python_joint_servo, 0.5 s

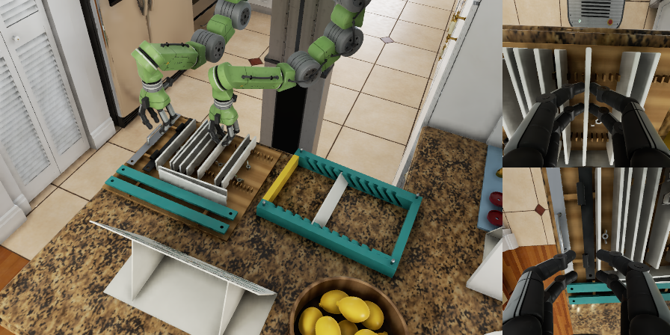R joints 5 8 52 57 68 -158 -25, 557 -238 134, 0 0 -100, 3 100 0, 29, tips 18 -23 147, 18 23 147, -18 23 147, -18 -22 146. L joints -35 -4 53 59 129 137 74, 445 -59 58, 0 -1 -100, -1 100 -1, 1, tips 18 10 146, 18 -8 146, -18 -8 147, -18 9 147. Torso joints 842. Base. Camera 1399 477 1053, -63 -28 -72, -44 90 3
right.servo_j([0.082, 0.135, 0.910, 0.988, 1.193, -2.750, -0.428])
right.gripper.move(0.029)
right.move_thumb(0.018, -0.023, 0.147)
right.move_index(0.018, 0.023, 0.147)
right.move_middle(-0.018, 0.023, 0.147)
right.move_ring(-0.018, -0.022, 0.146)
left.servo_j([-0.614, -0.066, 0.921, 1.024, 2.243, 2.386, 1.295])
left.gripper.move(0.001)
left.move_thumb(0.018, 0.010, 0.146)
left.move_index(0.018, -0.008, 0.146)
left.move_middle(-0.018, -0.008, 0.147)
left.move_ring(-0.018, 0.009, 0.147)
torso.move(0.842)
base.move(0.000, 0.000, 0.000)

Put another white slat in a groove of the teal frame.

right.move_index(0.018, 0.023, 0.146)
right.move_middle(-0.018, 0.023, 0.146)
right.move_ring(-0.018, -0.023, 0.146)
left.servo_j([-0.616, -0.100, 1.081, 0.980, 2.118, 2.551, 1.172])
left.gripper.move(0.000)
left.move_thumb(0.018, -0.003, 0.140)
left.move_index(0.018, 0.011, 0.136)
left.move_middle(-0.018, 0.012, 0.136)
left.move_ring(-0.018, -0.011, 0.136)
